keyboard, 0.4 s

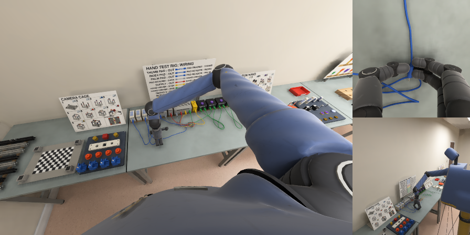R -142 880 447, 0 100 0, 22 0 -98, 3, tips 0 -15 158, 15 11 159, -15 12 160. Base. Head -12 52. Camera 881, 0 79 61, 100 0 0

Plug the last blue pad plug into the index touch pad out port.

> d1 r11 w1 x3 thumb 0 2 0 index 0 -1 1 middle 0 -2 0
